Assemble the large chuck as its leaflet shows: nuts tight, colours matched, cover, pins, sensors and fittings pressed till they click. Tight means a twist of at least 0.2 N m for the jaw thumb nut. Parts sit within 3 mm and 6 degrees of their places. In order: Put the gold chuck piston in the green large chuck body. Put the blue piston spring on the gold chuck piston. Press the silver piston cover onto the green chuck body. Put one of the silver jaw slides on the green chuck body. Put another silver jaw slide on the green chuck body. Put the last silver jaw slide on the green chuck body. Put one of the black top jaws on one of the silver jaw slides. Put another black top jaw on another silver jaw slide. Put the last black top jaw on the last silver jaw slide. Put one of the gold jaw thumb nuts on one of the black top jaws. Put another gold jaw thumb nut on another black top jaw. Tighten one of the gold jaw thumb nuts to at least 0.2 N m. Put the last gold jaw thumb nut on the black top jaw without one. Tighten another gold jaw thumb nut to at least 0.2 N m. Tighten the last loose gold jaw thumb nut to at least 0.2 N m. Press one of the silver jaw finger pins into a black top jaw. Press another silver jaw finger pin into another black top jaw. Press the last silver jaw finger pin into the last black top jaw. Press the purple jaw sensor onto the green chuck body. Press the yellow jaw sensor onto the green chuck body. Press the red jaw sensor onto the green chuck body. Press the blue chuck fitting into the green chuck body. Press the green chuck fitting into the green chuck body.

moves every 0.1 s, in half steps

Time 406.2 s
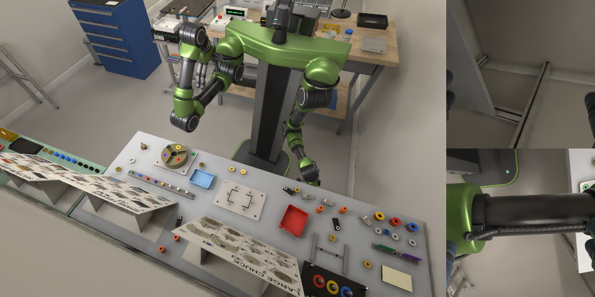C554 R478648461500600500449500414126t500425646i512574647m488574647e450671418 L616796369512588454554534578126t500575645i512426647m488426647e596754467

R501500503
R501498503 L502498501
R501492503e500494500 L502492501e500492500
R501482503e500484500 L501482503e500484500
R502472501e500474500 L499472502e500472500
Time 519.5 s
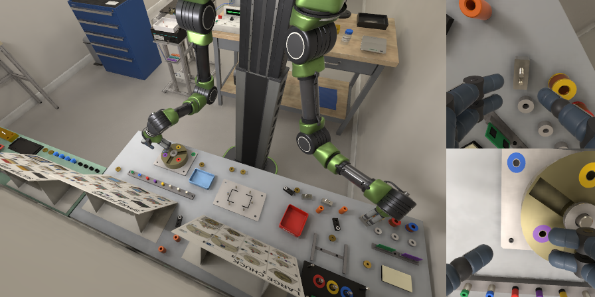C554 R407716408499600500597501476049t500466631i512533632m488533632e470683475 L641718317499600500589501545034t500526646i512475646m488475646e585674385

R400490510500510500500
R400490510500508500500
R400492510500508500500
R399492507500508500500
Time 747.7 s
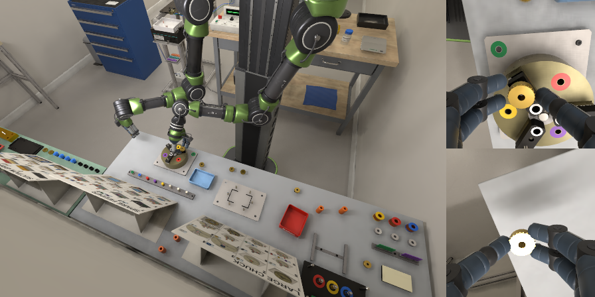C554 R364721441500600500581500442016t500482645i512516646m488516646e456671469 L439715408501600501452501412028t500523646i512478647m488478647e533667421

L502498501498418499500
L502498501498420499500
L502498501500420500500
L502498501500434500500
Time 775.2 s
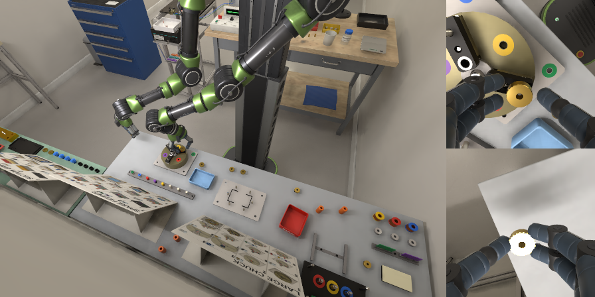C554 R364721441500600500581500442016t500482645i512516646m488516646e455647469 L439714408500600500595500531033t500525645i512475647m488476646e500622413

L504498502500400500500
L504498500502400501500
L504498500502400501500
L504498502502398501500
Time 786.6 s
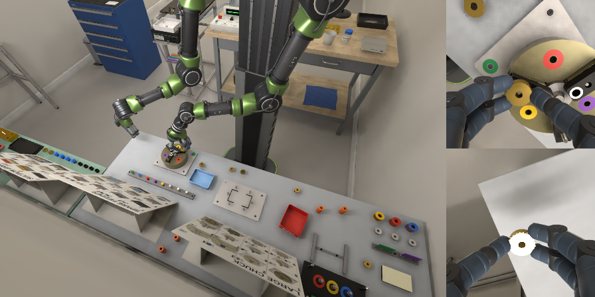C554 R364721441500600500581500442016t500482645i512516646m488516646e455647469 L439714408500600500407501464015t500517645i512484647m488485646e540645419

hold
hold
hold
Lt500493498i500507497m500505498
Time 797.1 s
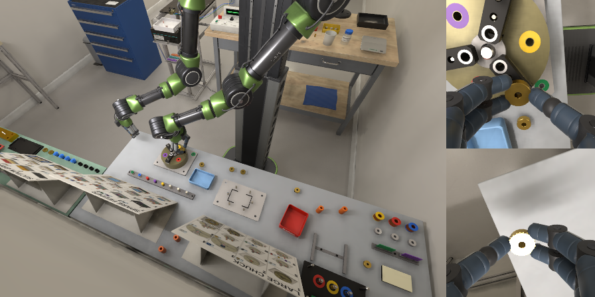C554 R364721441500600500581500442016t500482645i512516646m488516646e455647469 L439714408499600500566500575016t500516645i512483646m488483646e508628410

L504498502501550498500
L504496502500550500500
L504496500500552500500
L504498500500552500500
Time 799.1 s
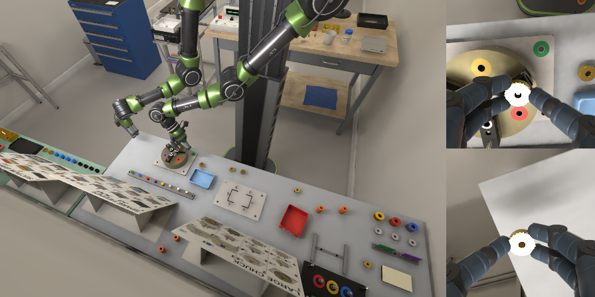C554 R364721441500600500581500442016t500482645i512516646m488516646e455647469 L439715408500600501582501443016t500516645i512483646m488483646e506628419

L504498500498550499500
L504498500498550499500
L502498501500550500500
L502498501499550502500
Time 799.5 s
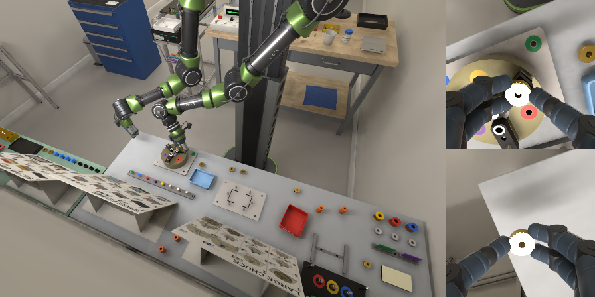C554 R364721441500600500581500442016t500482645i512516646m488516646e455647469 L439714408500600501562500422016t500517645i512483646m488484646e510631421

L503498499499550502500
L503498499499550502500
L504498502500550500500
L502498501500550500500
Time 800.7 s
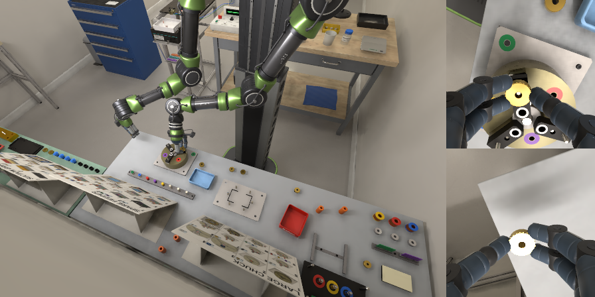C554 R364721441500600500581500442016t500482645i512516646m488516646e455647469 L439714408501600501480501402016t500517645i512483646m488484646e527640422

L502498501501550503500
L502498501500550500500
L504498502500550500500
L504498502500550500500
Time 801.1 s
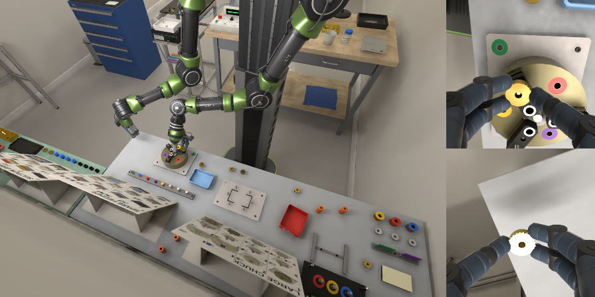C554 R364721441500600500581500442016t500482645i512516646m488516646e455647469 L439714408501600501453501412016t500517645i512483646m488484646e532642421

L504498502499550502500
L502498501499550502500
L502498501501550503500
L502498501502550501500
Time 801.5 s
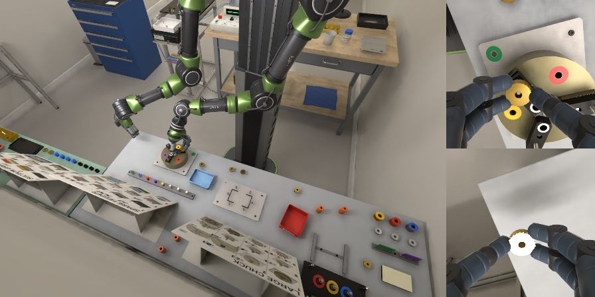C554 R364721441500600500581500442016t500482645i512516646m488516646e455647469 L439714408500600500430501429016t500517645i512484646m488484646e536644420

L504498502502550501500
L504498502500550500500
L504498502499550502500
L503498499499548502500
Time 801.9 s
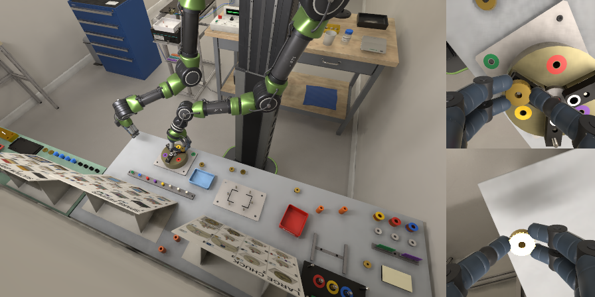C554 R364721441500600500581500442016t500482645i512516646m488516646e455647469 L439714408501600500412501452016t500517645i512484646m488484646e539645419

L503498499499534502500
hold
L504498502502508501500
hold
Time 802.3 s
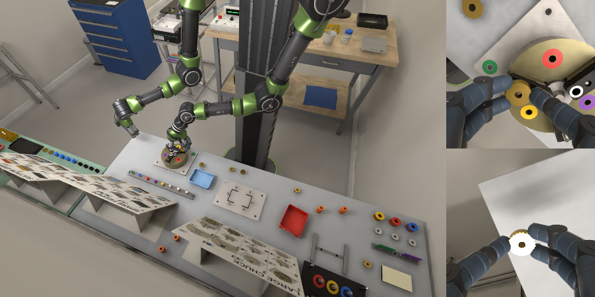C554 R364721441500600500581500442016t500482645i512516646m488516646e455647469 L439714408500600500406500465016t500517645i512484646m488484646e541645419

hold
L503498499500500500500
Lt500494498i500506498m500505498
Lt500501500i500501500m500501500
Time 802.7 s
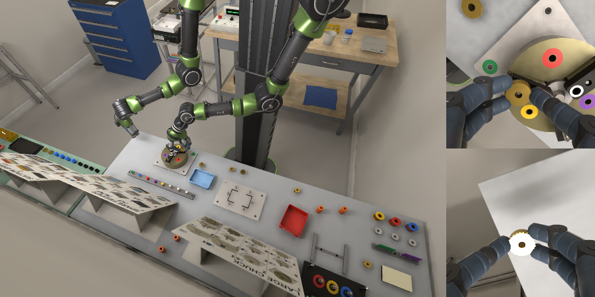C554 R364721441500600500581500442016t500482645i512516646m488516646e455647469 L439714408500600501406500466016t500517645i512484646m488484646e541645419

L504498502t500501500i500498500m500498500
Lt500502500i500497500m500497500
Lt500503500i500496500m500496500
Lt500506500i500494500m500494500
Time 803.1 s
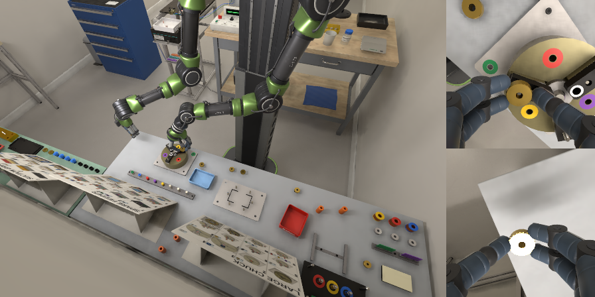C554 R364721441500600500581500442016t500482645i512516646m488516646e455647469 L439714408500600501406500466022t500520646i512481647m488481646e541645419

hold
hold
hold
Li500499500
L503498499500482500500
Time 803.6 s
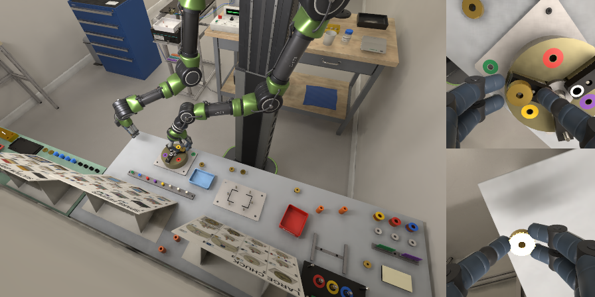C554 R364721441500600500581500442016t500482645i512516646m488516646e455647469 L439714408500600501406500466032t500525646i512476647m488476646e541645419

L504498500500452500500
L504498500500422500500
L502498501500406500500
L502498501498400499500
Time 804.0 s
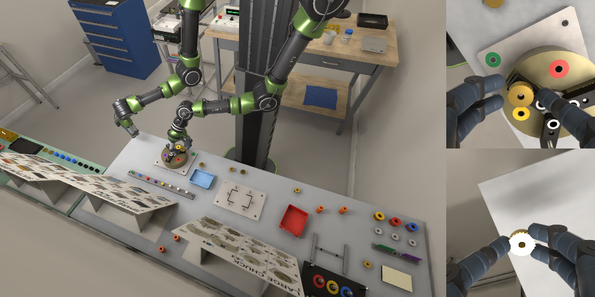C554 R364721441500600500581500442016t500482645i512516646m488516646e455647469 L439714408500600501424501436032t500525646i512476647m488476646e538645420

L501498498498400499500
L501496498498398499500
L503496499498398499500
L504498502498398499500
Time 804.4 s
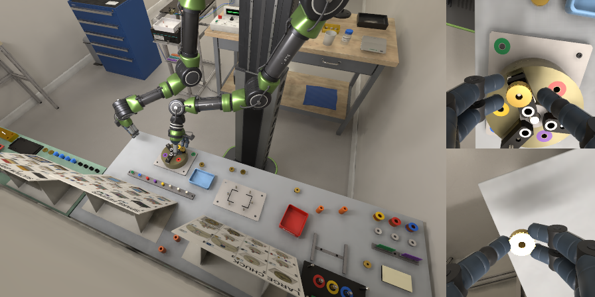C554 R364721441500600500581500442016t500482645i512516646m488516646e455647469 L439714408500600501472501404032t500525646i512476647m488476646e529641421

L504498502498400499500
L504498502498400499500
L504496500500400500500
L504496500500398500500
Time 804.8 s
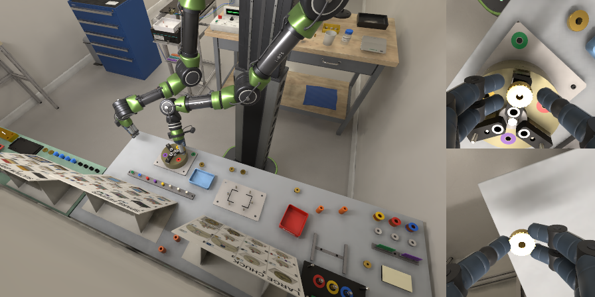C554 R364721441500600500581500442016t500482645i512516646m488516646e455647469 L439714408500600501529501404032t500525646i512476647m488476646e518636422

L504498500500398500500
L504498502499400497500
L504498502499400497500
L504496502501400498500
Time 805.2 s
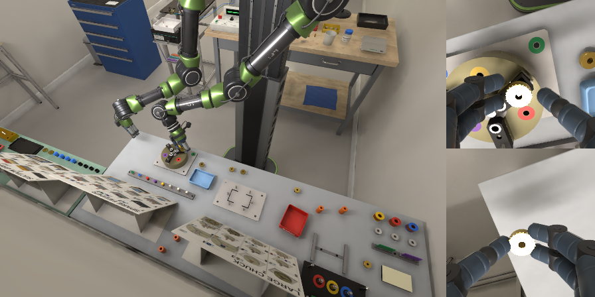C554 R364721441500600500581500442016t500482645i512516646m488516646e455647469 L439715408499600500577501436032t500525646i512476647m488476646e507629420

L504496502501398498500
L504496500500398500500
L504496500501398498500
L504498500501400498500
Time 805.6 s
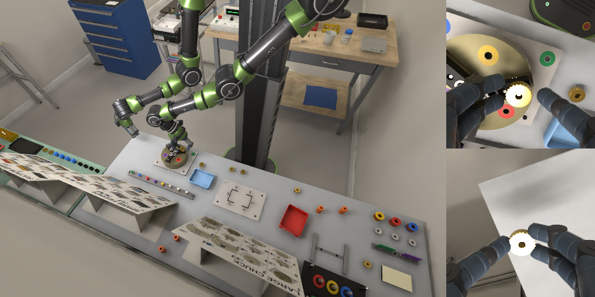C554 R364721441500600500581500442016t500482645i512516646m488516646e455647469 L439714408500600500599500489032t500525646i512476647m488476646e501623416

L504496502500400500500
L504498502500400500500
L504498502500400500500
L504498500502398501500
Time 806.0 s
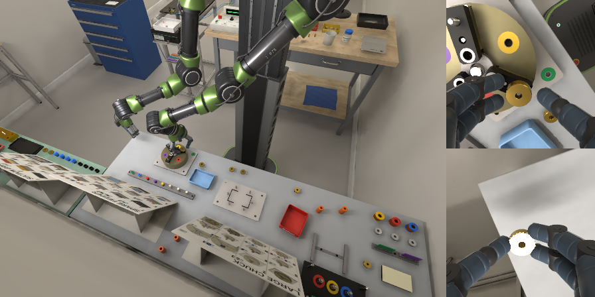C554 R364721441500600500581500442016t500482645i512516646m488516646e455647469 L439714408500600499589500545032t500525646i512476647m488476646e502624411

L504498502502398501500
L504498502502398501500
L504498502502400501500
L502498501500400500500
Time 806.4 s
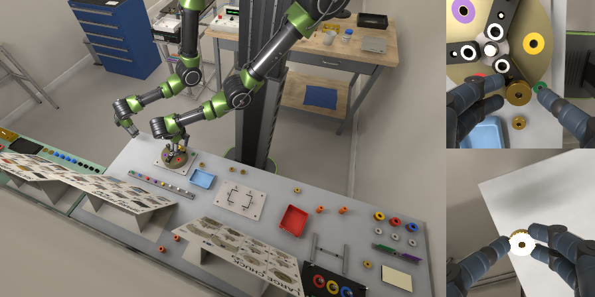C554 R364721441500600500581500442016t500482645i512516646m488516646e455647469 L439714408500600500550500587032t500525646i512476647m488476646e511631409

L502498501500400500500
L502498501502398501500
L502500501502398501500
L504500502502398501500
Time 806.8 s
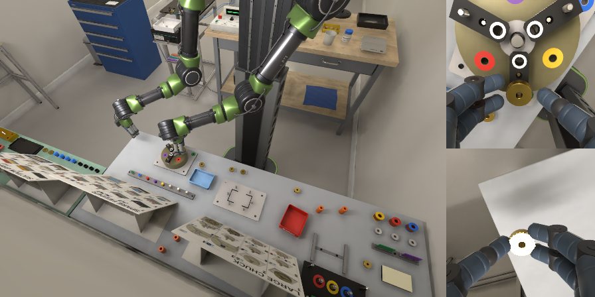C554 R364721441500600500581500442016t500482645i512516646m488516646e455647469 L439714408500600500494500600032t500525646i512476647m488476646e522637410

L504500502500400500500
L502498501500400500500
L502498501500400500500
L502498501501416503500
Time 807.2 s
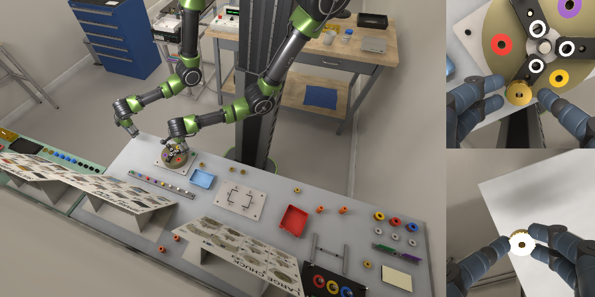C554 R364721441500600500581500442016t500482645i512516646m488516646e455647469 L439714408501600500440501580032t500525646i512476647m488476646e532642413

L504498502501448503500
hold
hold
hold
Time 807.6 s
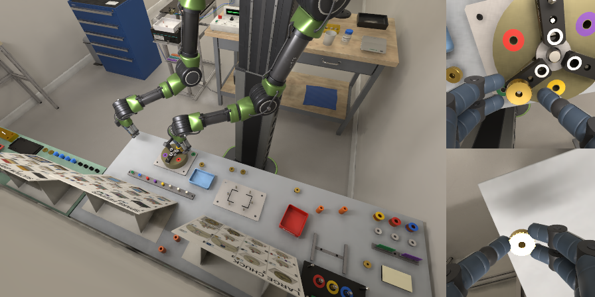C554 R364721441500600500581500442016t500482645i512516646m488516646e455647469 L439714408500600501423500564032t500525646i512476647m488476646e536644414

hold
L502500501t500497500i500503500m500502501
L502502501t500496499i500503499m500502500
Lt500498500i500502500m500502500
Lt500495499i500504499m500503499
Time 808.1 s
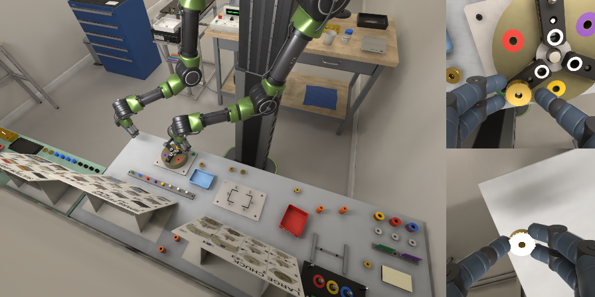C554 R364721441500600500581500442016t500482645i512516646m488516646e455647469 L439715408500600501423500564027t500522645i512478646m488478646e535644414

Lt500500501i500501500m500501500
Lt500501500
hold
Lt500501500
Lt500495500i500504500m500504500
Lt500495500
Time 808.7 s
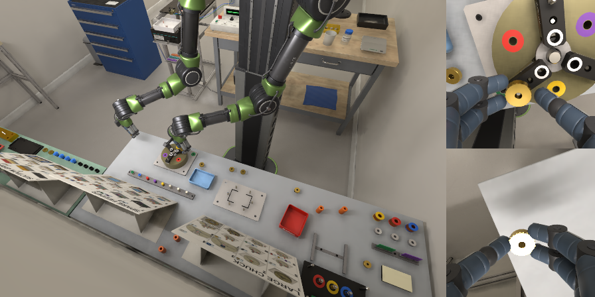C554 R364721441500600500581500442016t500482645i512516646m488516646e455647469 L438715408500600501424500564025t500522645i512480646m488479646e535644414

Lt500495500m500505500
Lt500495500i500499500m500505500
Lt500499500i500501500m500501500
Lt500493497i500505498m500505498
Lt500488494i500510497m500509496
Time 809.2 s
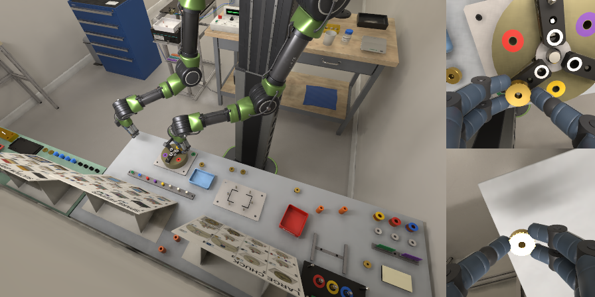C554 R364721441500600500581500442016t500482645i512516646m488516646e455647469 L438715408500600501424500564017t500517645i512482646m488483647e535644414

Lt500488495i500509497
L504498500m500509497
Li500509497
Lt500489496m500510497
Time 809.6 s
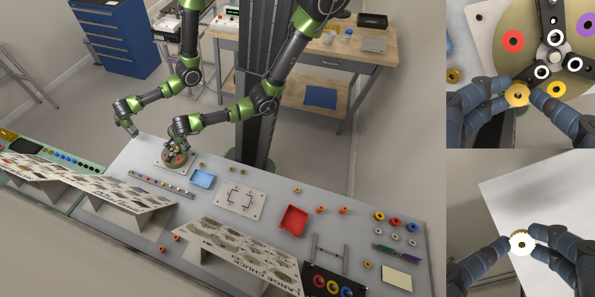C554 R364721441500600500581500442016t500482645i512516646m488516646e455647469 L439715408500600501424500564016t500516645i512483646m488483646e535644414

Li500510497
Lt500488495
hold
L502498501500502500500t500487495i500510497m500511496
L504498502500516500500i500511497
L504498502500530500500
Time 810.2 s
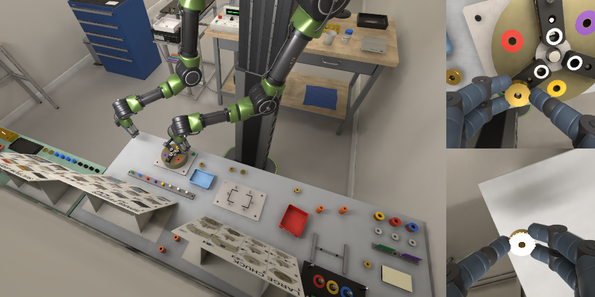C554 R364721441500600500581500442016t500482645i512516646m488516646e455647469 L439715408500600501426500568016t500516644i512483646m488483646e535643414

L504498502500544500500i500511496m500512496
L502498501500548500500t500486495i500512496
L504498500500550500500
L504498502500550500500t500485494
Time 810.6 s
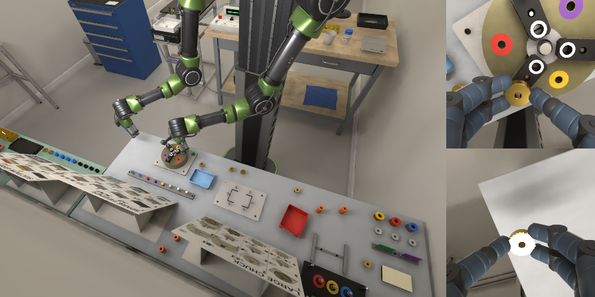C554 R364721441500600500581500442016t500482645i512516646m488516646e455647469 L439715408500600500447500585016t500516645i512483646m488484646e531642412

L504498502500550500500
L504498502500550500500m500512495
L504498502502550501500
L504498502502550501500
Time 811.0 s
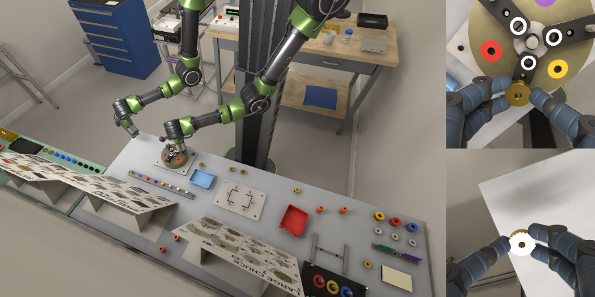C554 R364721441500600500581500442016t500482645i512516646m488516646e455647469 L439715408500600500474500596016t500516645i512483646m488484646e526640411

L504498500500552500500
L504498500500552500500
L504498500500550500500
L504496502500550500500
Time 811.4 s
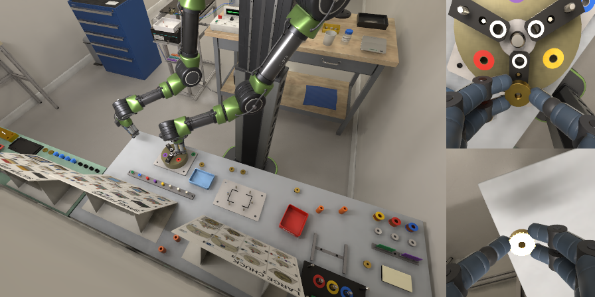C554 R364721441500600500581500442016t500482645i512516646m488516646e455647469 L439715408500600500503500600016t500516645i512483646m488484646e521637410

L504496502500550500500
L504498502500550500500
L504498502500550500500
L504498502500550500500
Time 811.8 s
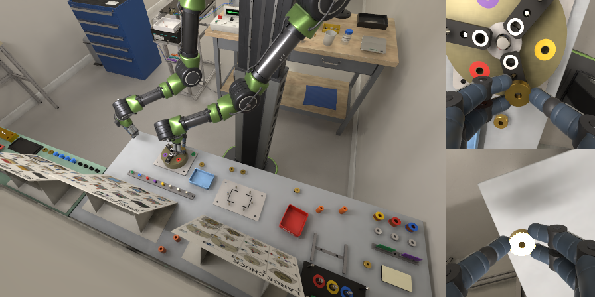C554 R364721441500600500581500442016t500482645i512516646m488516646e455647469 L439715408500600500531500595016t500516645i512483646m488484646e515633409

L504496500500550500500
L503496499500550500500
L504496500500550500500
L504496502500550500500i500513495
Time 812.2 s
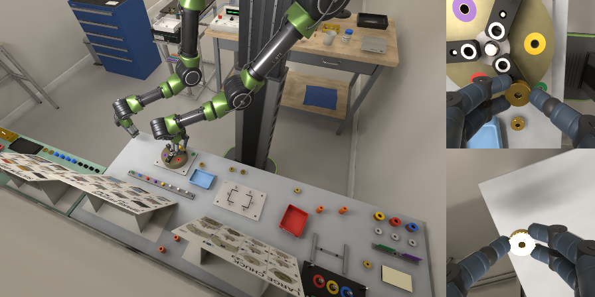C554 R364721441500600500581500442016t500482645i512516646m488516646e455647469 L439715408499600500557500582016t500516645i512483646m488484646e510630409

L504498502501550498500
L504498502501550498500
Rm500493498 L504498500500550500500
L504498500500550500500
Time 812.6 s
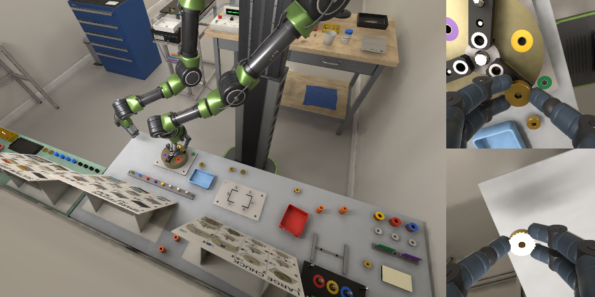C554 R364721441500600500581500442016t500482645i512516646m488516646e455647469 L439715408500600501578500562016t500516645i512483646m488484646e505626410

L504496500500552500500
L504496502498552499500
L504496502500550500500
L504496500500550500500
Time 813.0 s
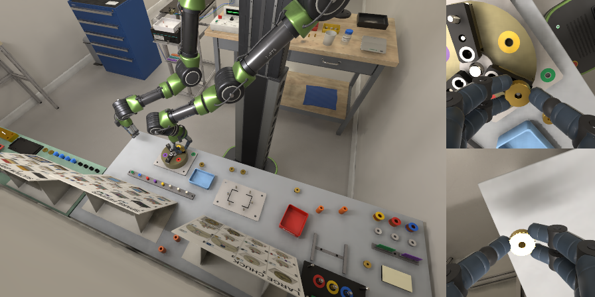C554 R364721441500600500581500442016t500482645i512516646m488516646e455647469 L439715408500600501593500537016t500516645i512483646m488484646e501623411

L504498500500550500500
L504498500500550500500
L504496502500550500500
L504496500499550502500
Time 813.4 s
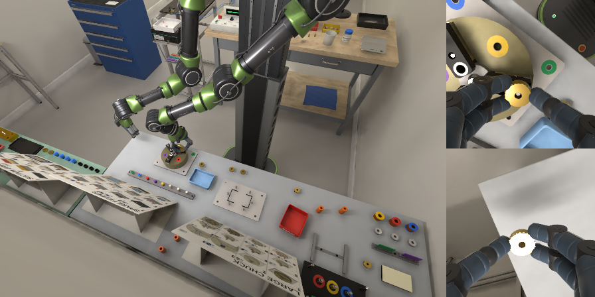C554 R364721441500600500581500442016t500482645i512516646m488516646e455647469 L439715408500600501600500509016t500516645i512483646m488484646e499621413

L504496502497552501500
L504496500497552501500
L504496502500552500500
L504498500500548500500
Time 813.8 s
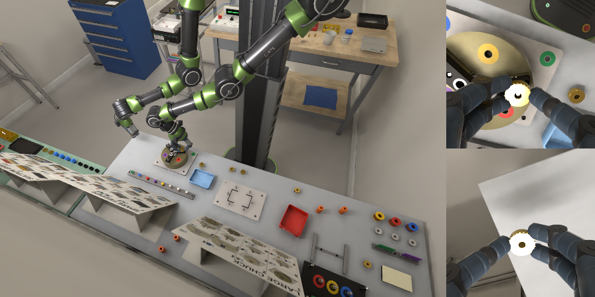C554 R364721441500600500581500442016t500482645i512516646m488516646e455647469 L439715408500600501598500480016t500516645i512483646m488484646e501623416

L504498502500540500500
L504496502500530500500
L504496502500522500500
L504496502500520500500
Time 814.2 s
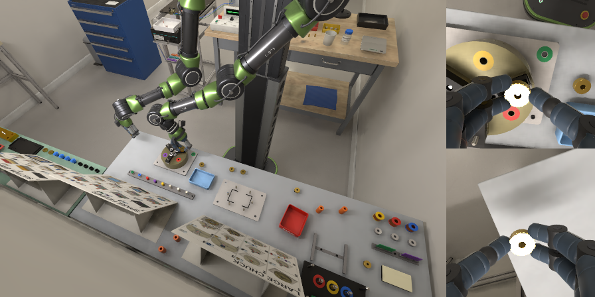C554 R364721441500600500581500442016t500482645i512516646m488516646e455647469 L439715408500600501593500464016t500516645i512483646m488484646e502624417

L504498502499518502500
L504498502499518502500
L504498502499518502500
L504496502500518500500
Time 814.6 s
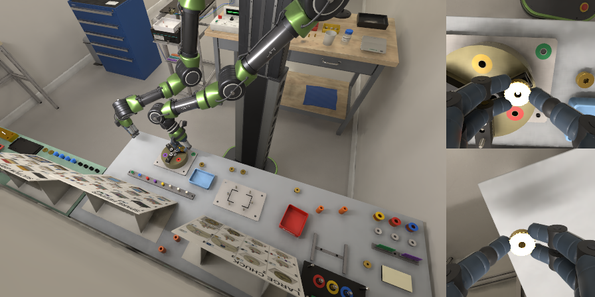C554 R364721441500600500581500442016t500482645i512516646m488516646e455647469 L439715408500600501589501455015t500516645i512482646m488485645e504626418

L504498502500518500500i500515494m500509497
L504498500500518500500
L504498500500518500500
L504498500500518500500
